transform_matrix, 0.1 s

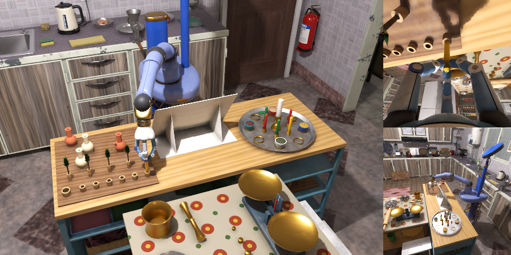R 725 -291 116, 36 -10 -93, 67 72 18, 10, tips 0 -14 146, 11 6 146, -11 6 146. Base. Camera 1941 -498 1176, -76 26 -59, 33 95 0
matrix: -0.649 0.671 0.359 0.725 0.689 0.718 -0.097 -0.291 -0.323 0.184 -0.928 0.116; gripper: 0.010; thumb: 0.000 -0.014 0.146; index: 0.011 0.006 0.146; middle: -0.011 0.006 0.146
base: 0.000 0.000 0.000

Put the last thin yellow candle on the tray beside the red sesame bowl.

matrix: -0.648 0.671 0.360 0.725 0.689 0.718 -0.097 -0.291 -0.324 0.185 -0.928 0.116; gripper: 0.000; thumb: 0.000 -0.006 0.142; index: 0.001 0.001 0.141; middle: -0.001 0.001 0.141
